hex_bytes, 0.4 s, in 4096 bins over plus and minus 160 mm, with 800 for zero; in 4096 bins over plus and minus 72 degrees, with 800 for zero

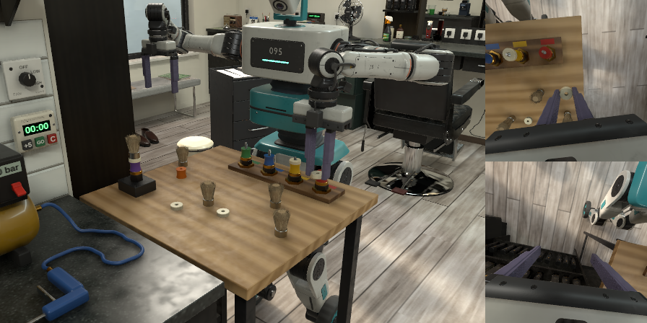R -295 362 1635, 0 100 0, 80 0 -61, 128. L 182 426 1000, 0 100 -1, 79 0 -61, 31. Base. Camera 542, 0 37 93, 100 0 0

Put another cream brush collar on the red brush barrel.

800800800800800800000BBC67F7C88047FC849FFF800800800
